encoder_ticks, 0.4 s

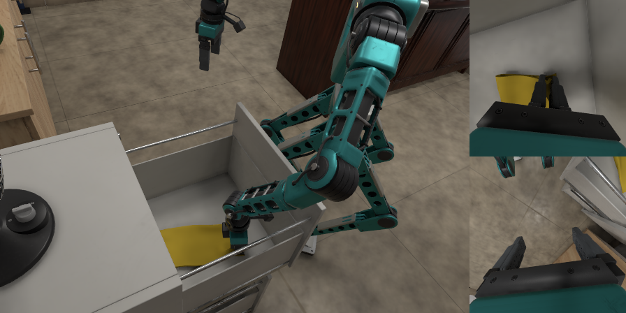R joints 92 0 -101 71 -84 81 -109, 468 62 750, 0 0 -100, 0 100 0, 94. L joints 4 60 -56 74 63 -48 32, 212 461 391, -17 3 -99, -30 95 8, 13. Torso joints 29. Camera 195 942 1326, 11 -66 -74, -95 -28 11
3096,2046,902,2857,1088,2965,804,94,2095,2733,1414,2889,2763,1503,2412,13,29

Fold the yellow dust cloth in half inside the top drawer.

3097,2046,902,2857,1088,2965,804,94,2097,2732,1413,2900,2755,1492,2425,5,29
